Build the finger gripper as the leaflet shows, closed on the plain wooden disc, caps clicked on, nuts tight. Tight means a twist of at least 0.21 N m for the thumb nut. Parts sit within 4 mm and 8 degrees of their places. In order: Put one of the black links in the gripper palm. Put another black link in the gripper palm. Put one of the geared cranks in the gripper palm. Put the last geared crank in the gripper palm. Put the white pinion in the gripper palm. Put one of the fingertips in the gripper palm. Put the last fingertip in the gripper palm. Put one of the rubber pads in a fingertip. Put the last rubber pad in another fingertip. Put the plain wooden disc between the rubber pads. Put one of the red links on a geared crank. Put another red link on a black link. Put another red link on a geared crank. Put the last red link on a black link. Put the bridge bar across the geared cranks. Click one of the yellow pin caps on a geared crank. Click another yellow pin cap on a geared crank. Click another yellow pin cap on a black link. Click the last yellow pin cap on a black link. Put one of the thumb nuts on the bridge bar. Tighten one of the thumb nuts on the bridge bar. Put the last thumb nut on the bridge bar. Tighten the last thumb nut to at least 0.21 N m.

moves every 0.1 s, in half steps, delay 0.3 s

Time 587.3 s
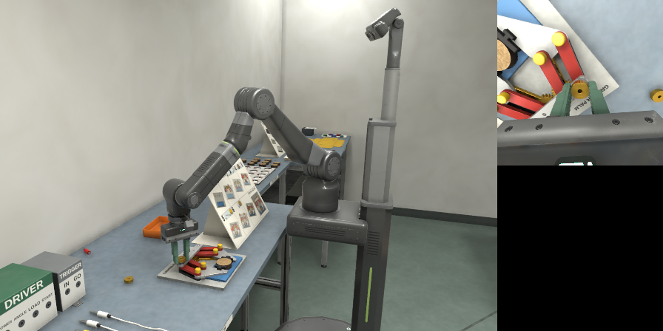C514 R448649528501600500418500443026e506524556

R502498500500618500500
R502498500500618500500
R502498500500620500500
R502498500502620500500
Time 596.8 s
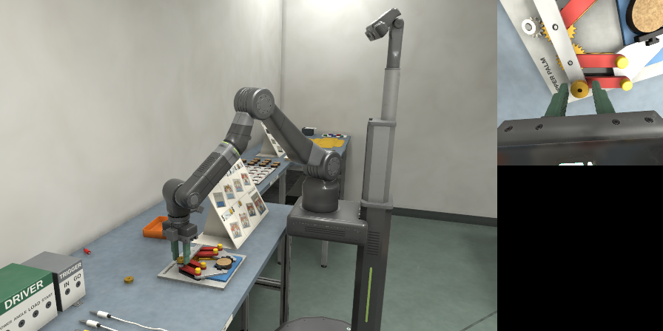C514 R448649528501600500589499454036e507524556

R502498502498382500500
R502498502498382500500
R502498502500384500500
R502498500500384500500
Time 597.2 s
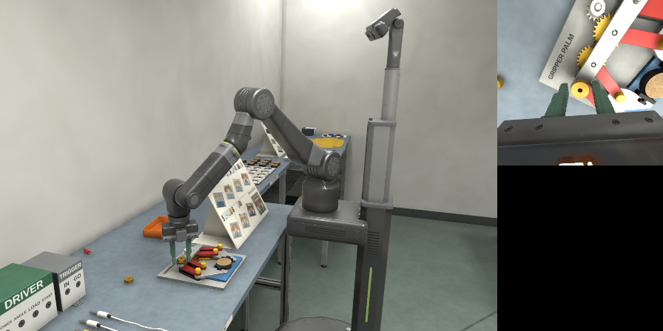C514 R448649528501600500592499540036e507524556

R502498500498382500500
R502498502498382500500
R502498502500382500500
R500498502500382500500
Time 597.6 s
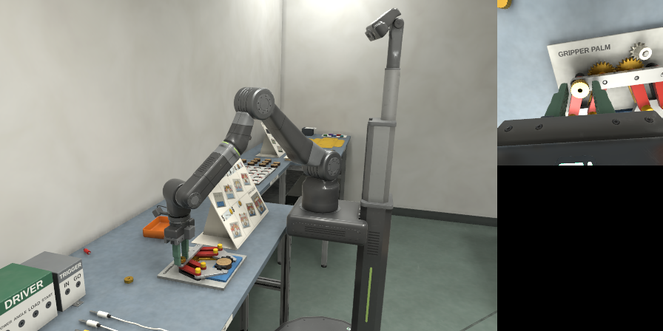C514 R448649528501600500526500596036e507524556

R502498500500384500500
R502498502500384500500
R502498502498382500500
R502498502498382500500
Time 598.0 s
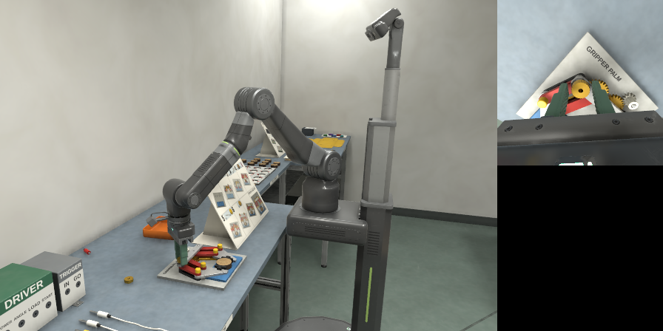C514 R448649528501600500441500580036e507524556

R502498502500382500500
R502498500500382500500
R502498500498384500500
R502498502498384500500
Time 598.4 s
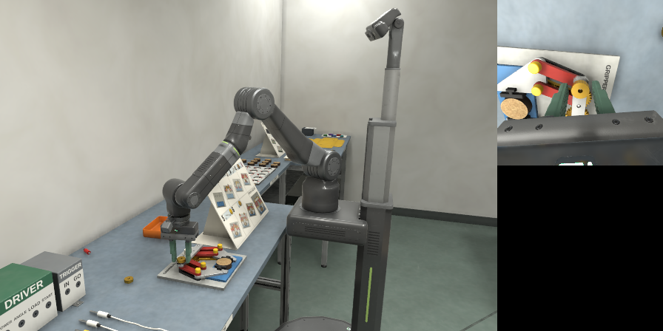C514 R448649528501600500400501504036e507524556

R502498502498382500500
R502498502500382500500
R500498502500386502500
R502498500498402500500
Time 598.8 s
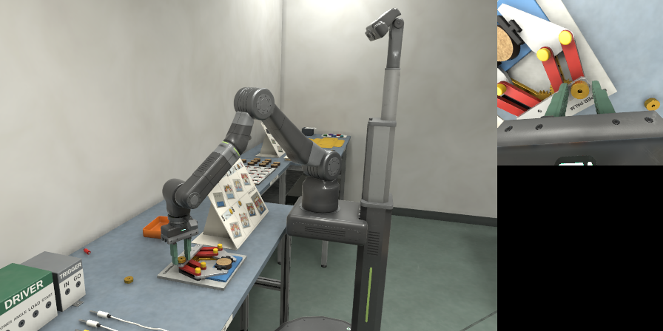C514 R448649528501600500434501425036e507524556

R502498502498426500464
R502500502500458500500
R502498502500486500500
hold
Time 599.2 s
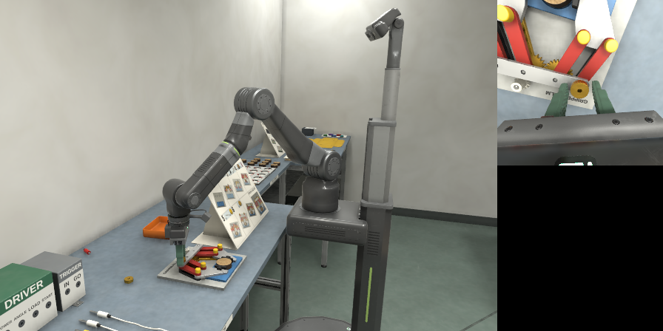C514 R448649528501600500512500401036e507524556

hold
hold
R502498500498508500500
R502498500500550500500
R502498500500594500500
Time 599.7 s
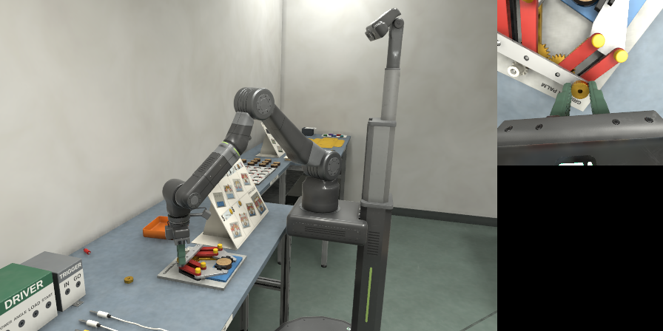C514 R448649528501600500530500405026e507524556

R502498500500614502500
R502498500500618502500
R502498500500618500500
R502498500500618500500
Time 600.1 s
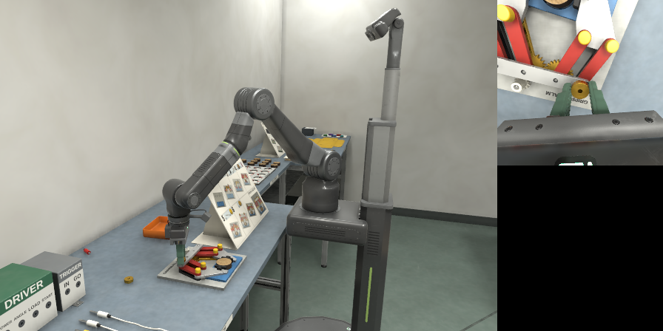C514 R448649528501600500494500400026e506524556

R502498500502618500500
R502498502502618500500
R502496502500618500500
R502496502500618500500
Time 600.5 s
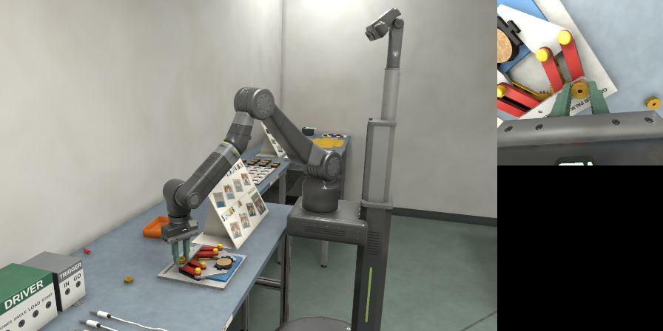C514 R448649528501600500418500443026e507524556

R502496502500616500500
R502496500502616500500
R502496500502618500500
R504496500500618500500
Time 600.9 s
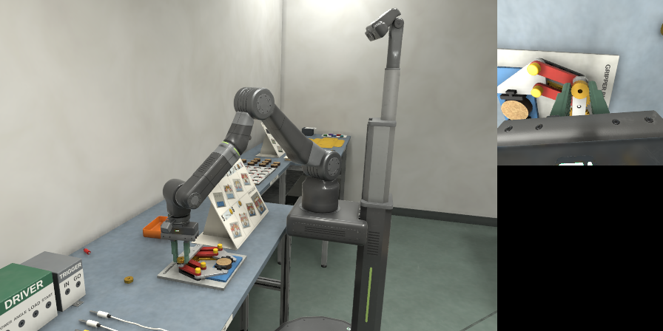C514 R448649528500600500404500529026e507524556

R504496500500618500500
R504496500500618500500
R504496500500618500500
R504496500502618500500
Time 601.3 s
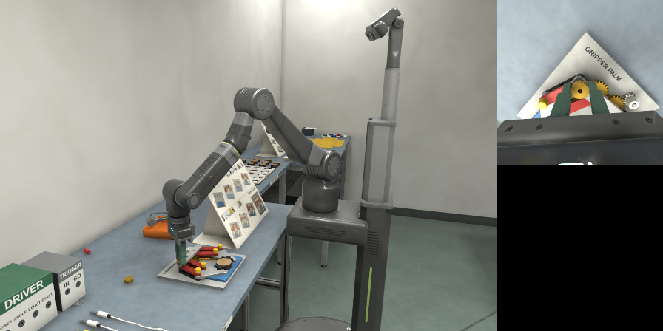C514 R448649528501600500462500593026e506524556

R504496500502618500500
R502496500502616500500
R502496500500616500500
R502496500500618500500
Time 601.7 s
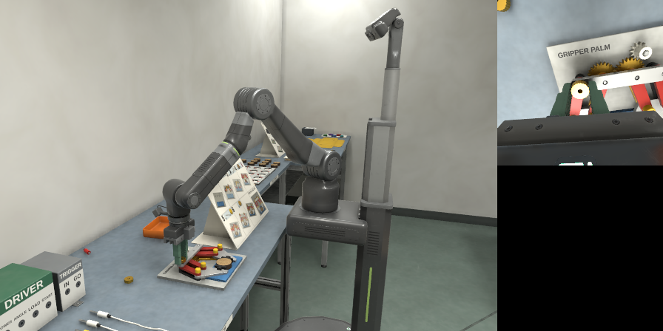C514 R448649528501600500549500587026e506524556

R502496500500618500500
R502496500500614500500
R502496500502598500500
R502496500502576500510
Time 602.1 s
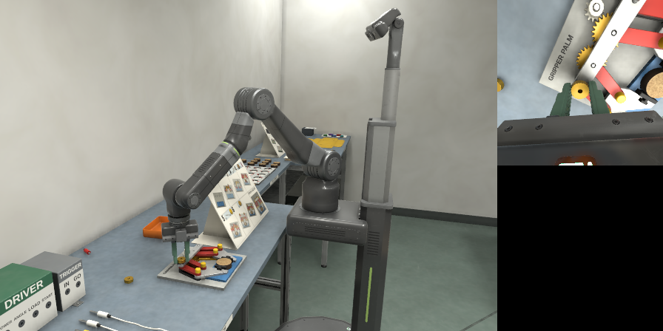C514 R448649528501600500596499528026e506524556

R502496500500542500500
hold
hold
R502498500500500500500
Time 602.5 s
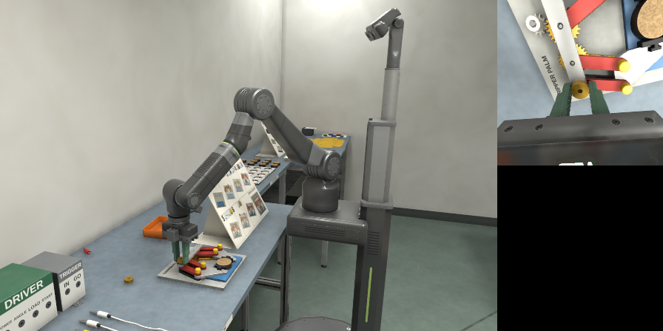C514 R448649528501600500584499446026e506524556

hold
hold
hold
R502498502500452500500
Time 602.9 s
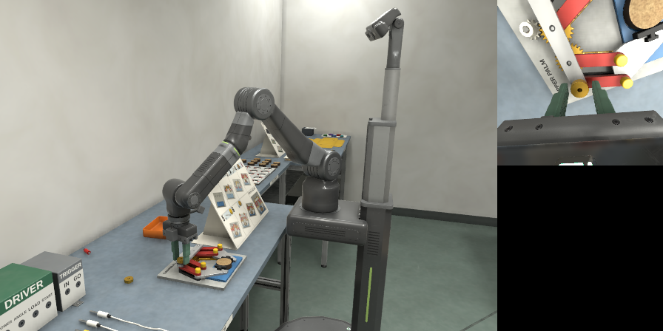C514 R448649528501600500581499441036e507524556

R502498502500402500500
R502498502498386500500
R502498502498386500500
R502498502498386500500
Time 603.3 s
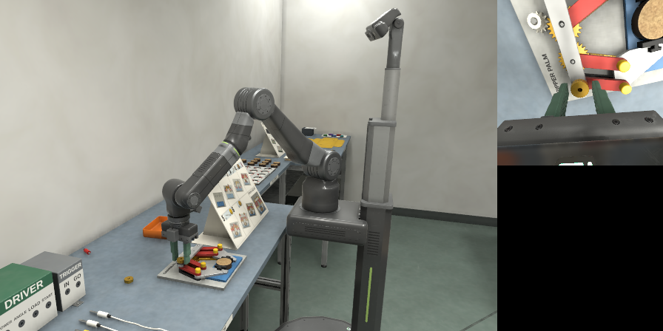C514 R448649528501600500593499463036e506524556

R502498502500384500500
R502498502500384500500
R502498500500386500500
R502498502498386500500
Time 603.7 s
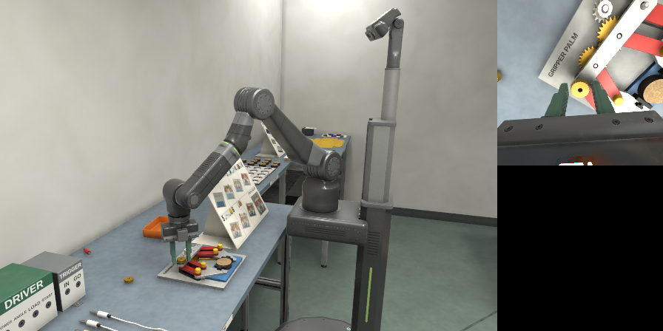C514 R448649528501600500588499547036e507524556

R502498502498384500500
R502498502500384500500
R502498500500386500500
R502498500500386500500
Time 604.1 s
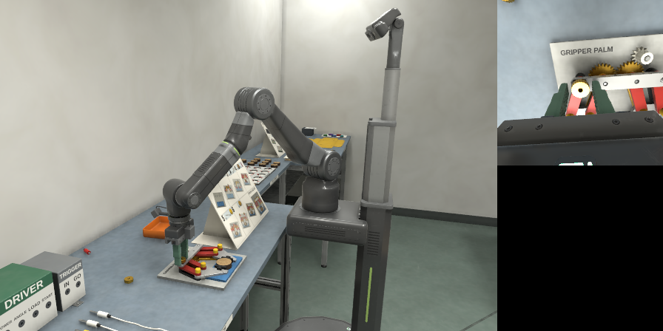C514 R448649528501600500520500598036e507524556

R502498502500386500500
R502498502500386500500
R502498502498388500500
R502498502498404500500
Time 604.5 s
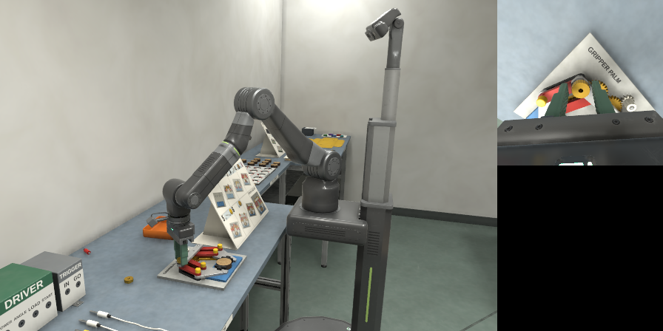C514 R448649528501600500437500578036e507524556

R502498502500428500464
R502498502500460500500
hold
hold
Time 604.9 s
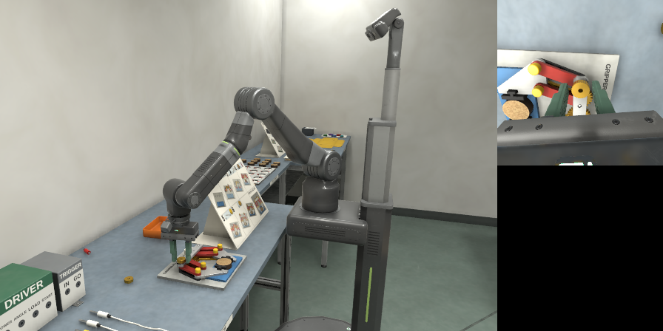C514 R448649528501600500401501512036e507524556

R500498500500500500500
hold
R502498500500508500500
R502498500500546500500
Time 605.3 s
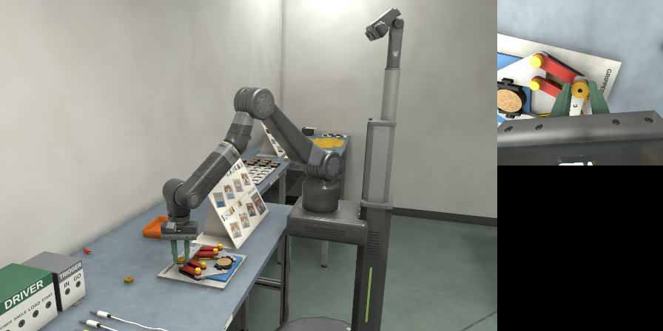C514 R448649528501600500400501501026e507524556

R502498500500584500500
R502498500502602500500
R502498502502606500500
R502498500500608500500
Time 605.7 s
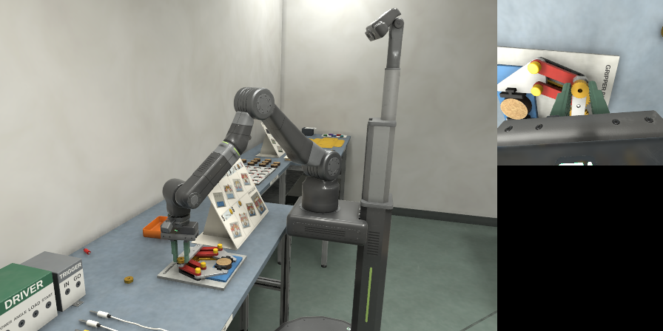C514 R448649528501600500403501524026e507524556

R502498500500608500500
R502498500500606500500
R502498500502606500500
R502498500502606500500
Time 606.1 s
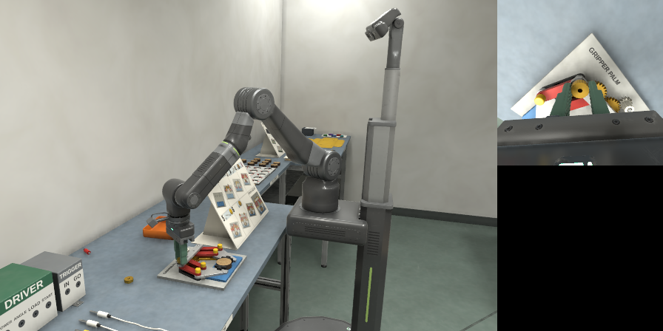C514 R448649528501600500451501587026e506524556

R502498500502606500500
R502498500502606500500
R502498500502604500500
R502498500502588502500
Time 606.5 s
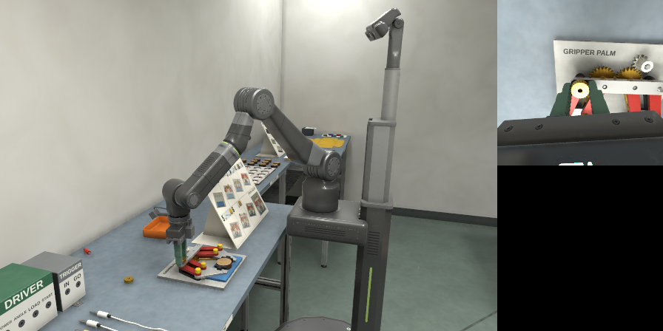C514 R448649528501600500519500598026e506524556

R502498500500564500500
R502498500500536500500
hold
hold
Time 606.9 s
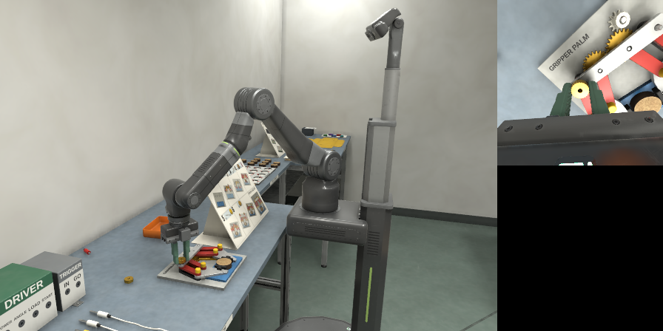C514 R448649528501600500584499555026e506524556

hold
R502498500498502500510
hold
R502498500500502500500
hold
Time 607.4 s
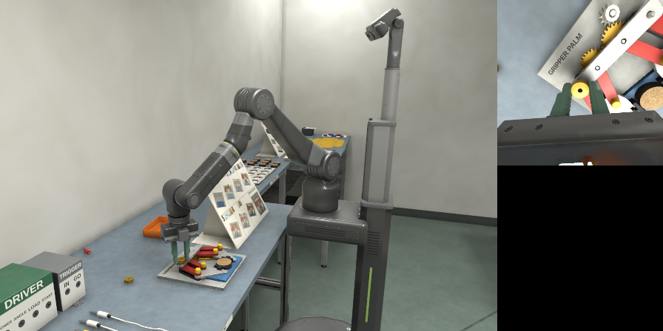C514 R448649528501600500589499546026e506524556

hold
hold
R502478502
R502442502
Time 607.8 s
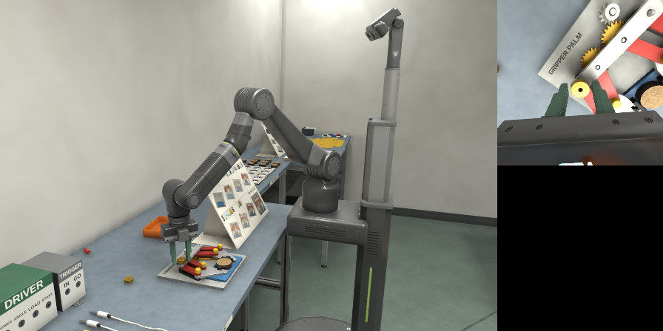C514 R448649528501600500589499546036e506524556

R475436494500480500514
R426464480500444500500
R391494469500420500500
R381502466498410500500
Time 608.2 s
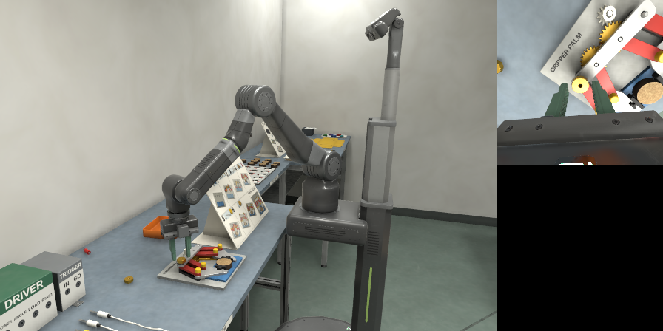C514 R448643528501600500589499545036e508521557

R387512470498414500500
R397532473500420500500
R416550477500434502500
R451556486498462502500
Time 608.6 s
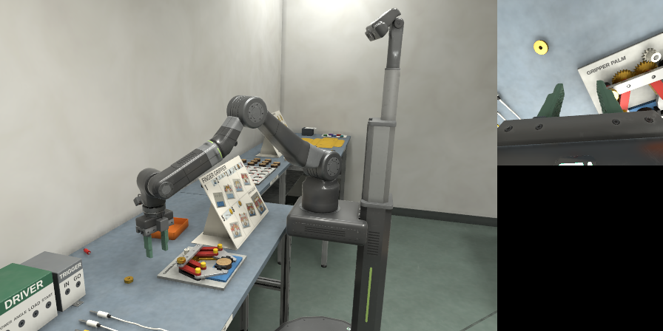C514 R427639522501600500553499585050e499533556

R482548496498484502500
R498524500
hold
hold
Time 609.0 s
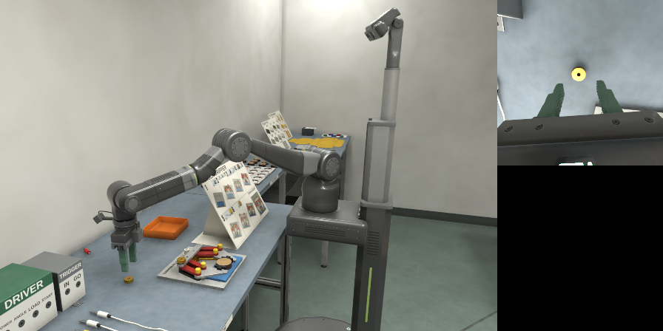C514 R409647517501600501511499599050e488559552

R502498500
R502500500
R502514500500496500500
R502530502500492500500
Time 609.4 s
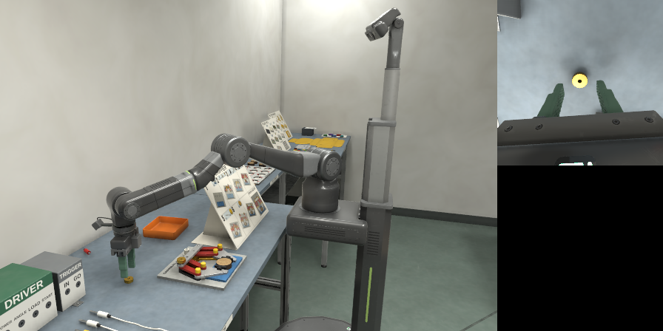C514 R408652517501600500507500600050e488561552

R502536502500492500500
R502530502
R504514502
R504504502
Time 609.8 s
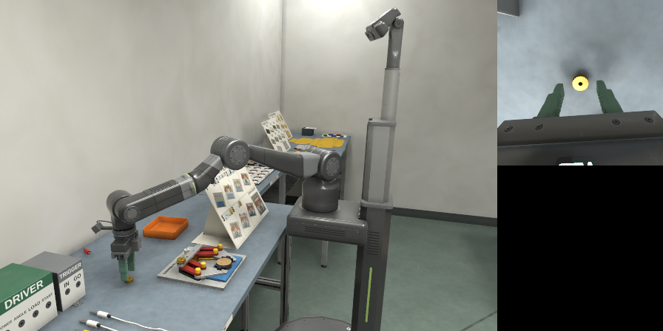C514 R408656516501600500504500600050e487564552

hold
R502498502500500500460
R502498502500500500460
R502498502500500500460
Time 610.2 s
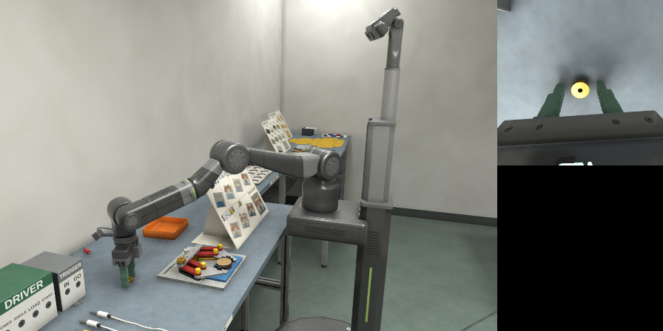C514 R408660517501600500502500600050e487567551

R502498502500500500464
hold
hold
hold
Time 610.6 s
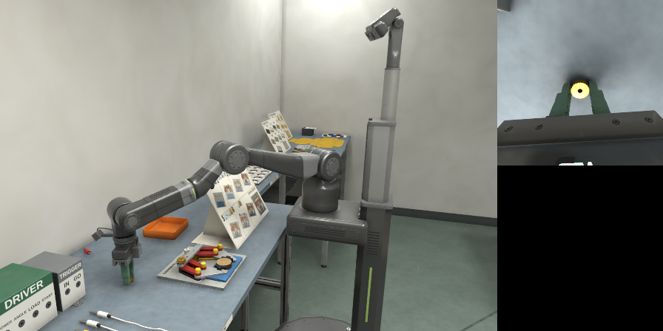C514 R408660517501600501502499600027e487567551

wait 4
R504496502
hold
hold
hold
R504464504498496500500
R511430509498486500500
